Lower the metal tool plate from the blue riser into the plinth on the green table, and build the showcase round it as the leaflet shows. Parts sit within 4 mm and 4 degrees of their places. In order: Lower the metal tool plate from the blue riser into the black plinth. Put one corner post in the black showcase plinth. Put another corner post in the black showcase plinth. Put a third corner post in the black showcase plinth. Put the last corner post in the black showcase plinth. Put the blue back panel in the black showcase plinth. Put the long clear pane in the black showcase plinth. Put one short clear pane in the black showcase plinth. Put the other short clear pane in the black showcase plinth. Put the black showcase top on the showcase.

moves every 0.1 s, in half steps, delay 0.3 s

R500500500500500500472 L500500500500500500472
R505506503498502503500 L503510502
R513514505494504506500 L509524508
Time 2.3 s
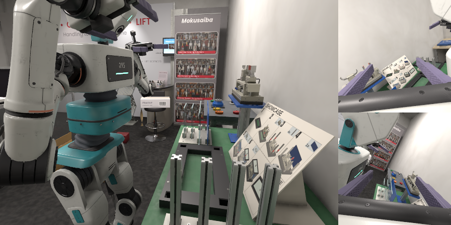C515 R476474392533507594590468471128e437543325 L486478504567507426426517435128e461544570

R524526510488510512500 L519544518502500501500
R535536516484514519500 L529564526
R542544520482518522500 L534582529503502502500e489588421
R546550520479520523500 L537590527e455588415
R546550520478520524500 L542592523506502506500e422572428
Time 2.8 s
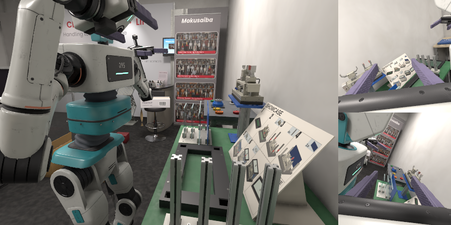C515 R481480394538517591591474467100e435539322 L490487507567507426426517435100e461555562

R547550519478520524500 L548592522511502509500e407544449
R547550519478520524500 L555586509518504513500e417512487
R545550518478520524500 L561576495524506519500e454488522
R545550518478520524500 L560556482527506521500e497466552
R544550519479520523500 L554532472529508522500
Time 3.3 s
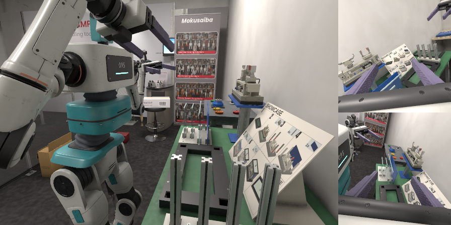C515 R494493400546544577588487455100e434526317 L502511513563517424423517439100e443571545

R544548519479520523500 L549514464529508522500
R544548519478520524500 L544504461527508521500
R543548518478520524500 L542500460527508521500
R541548517478520524500 L542498460527508521500
R539546516479520523500 L542498460528508519500
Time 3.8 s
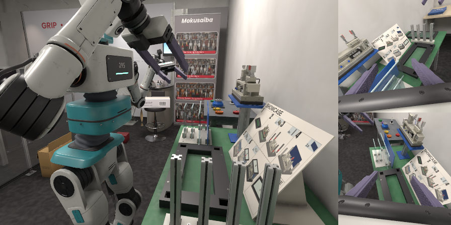C515 R506507405545569557581496442100e450515321 L516520505550547427414515451100e449555564

R537542515480518521500 L542498460528510519500
R530534513483514518500 L541498459527510521500
R520524510488510512500 L540498461527508521500
R511512504494506506500e511486509 L540496464526508518500
L537494466523506516500
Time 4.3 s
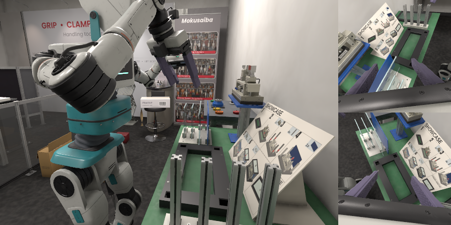C515 R516519410535587535571500429100e467507332 L527521494530574440407508463100e465515579

R500500500 L531496472518504513500
L522496478514504508500
L513496487507502504500
hold
L501498498500500500500
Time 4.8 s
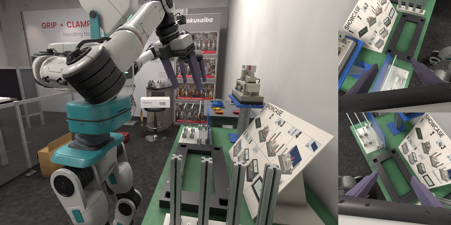C515 R517521410534588532569500427100e469505333 L536521487515588455405500470100e475476571

hold
hold
hold
L500498504
L502498513498496499500
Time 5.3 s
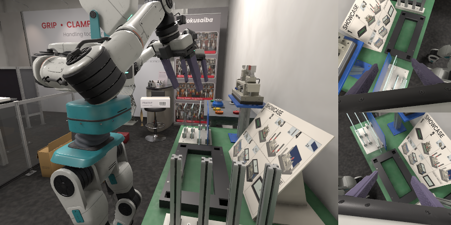C515 R517521410534588532569500427100e468505333 L537521486514588455405500470100e476474569

L503498518498494499500
L503496525500492500500e483506509
L505496531500492500500e479506511
L505494535498490499500e477514514
L504496537498488499500e478522517
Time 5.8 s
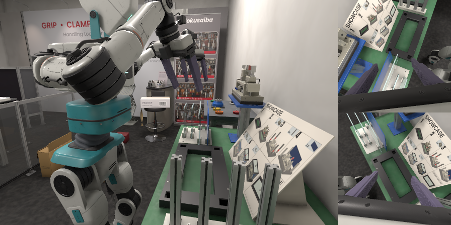C515 R517521410534588532569500427100e468505333 L537520490516588455406500466100e474476571

L501498540497488501500e478524517
L501500540496488500500e481530517
L501502538495490501500e480536518
L498506534493490503500e484540516
L499506530493490503500e487540513
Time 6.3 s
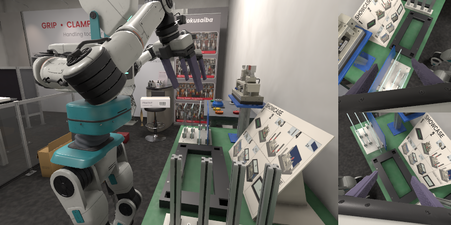C515 R517521410534588532569500427100e469505333 L538519500522586454410499456100e468483576

L497508521493492503500e494542510
L496510514493496503500e500546507
L496512507493498503500e510548503
L498512499495500504500e512544500
L497512489495502504500e518540497
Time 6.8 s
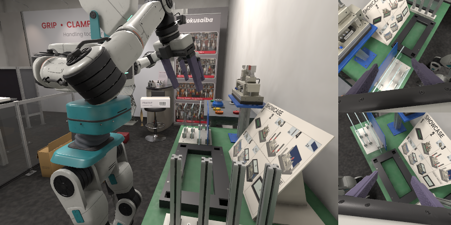C515 R517521410534588532569500427100e469505333 L537521507523583449414493450100e466496579

L497512482498504503500
L498508476499506502500e542554483
L499502471499508502500e562572479
L503502460500512500500e566552472
L500500461504512500500e552522475
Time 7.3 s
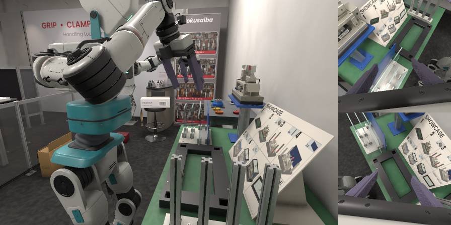C515 R517521410534588532569500427100e469505333 L536524505520582446413489452100e469504579

L499494462505512499500e548512475
L499494467507512497500e542502476
R500502500 L501494468507510497500e536496479
L500492469508508495500e533494480
L499490474508508495500e530492481
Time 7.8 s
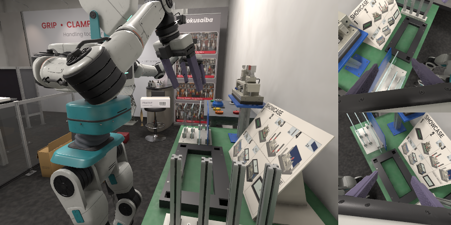C515 R517521410534588532569500427100e469505333 L537523495514584447408491462100e483511572

L499492478509508496500e531490479
L500492481507506497500e525490482
L500492484507506497500e520490486
L500494488507504497500e512486491
L500496493504502498500e510492492
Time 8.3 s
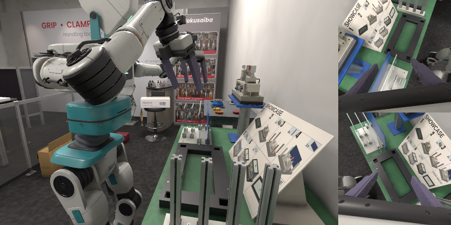C515 R517521410534588532569500427100e469505334 L537521488514587453405497468100e492509566

hold
L498500499
hold
hold
hold
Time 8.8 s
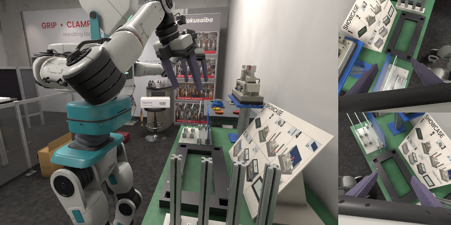C515 R517521410534588532569500427100e469505333 L537520486514588455405500470100e494507565

B500500504
B500500510
L502500501 B500500519
B500500527
B500500535
R501500503 L499500502 B500500542
B500500549
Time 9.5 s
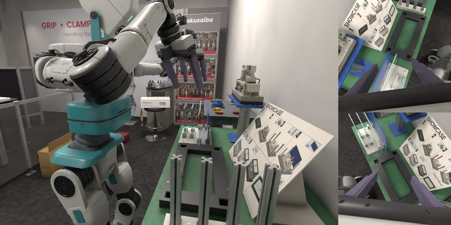C515 R519521414533588534572500430100e475505336 L535520491516588456406500466100e488507569

B500500555
B500500561
L499500502 B500500566
B500500571
B500500575
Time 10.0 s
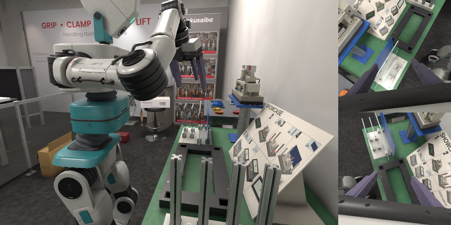C515 R524521433526588539583500444100e496505350 L526520512524588459414500449100e464507580

B500500578
B500500580
B500500581
R499500502 B500500582
B500500582
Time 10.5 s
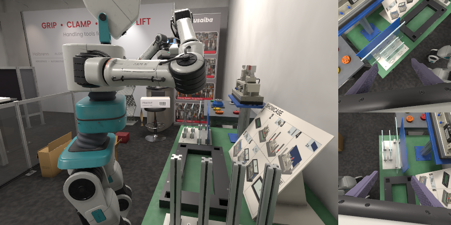C515 R524521464514588544595500470100e521505376 L504520540534588467431500427100e424507588

B500500582
B500500580
B500500577
B500500573
B500500569
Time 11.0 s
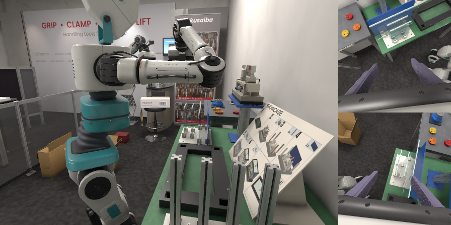C515 R513521499498588547600500503100e538505412 L469520564543588481460500409100e382507584

R501500498 B500500565
B500500560
B500500553
B500500546
L503500499 B500500540
